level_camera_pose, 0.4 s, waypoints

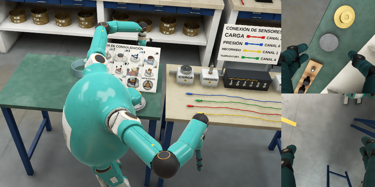R 285 1099 812, 0 100 0, -39 0 92, 126, tips 0 -75 146, 12 74 147, -12 74 147. L 52 1172 1749, 0 100 1, 38 1 -93, 82, tips 0 50 146, 12 -49 147, -12 -49 147. Base. Camera 1260, 3 66 75, 100 -4 0
R571775453500600500461500592126t500500500i500500500m500500500 L513793687500600501538501407082t500500500i500500500m500500500 B500500500

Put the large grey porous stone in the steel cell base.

L512812687500600502538502408082
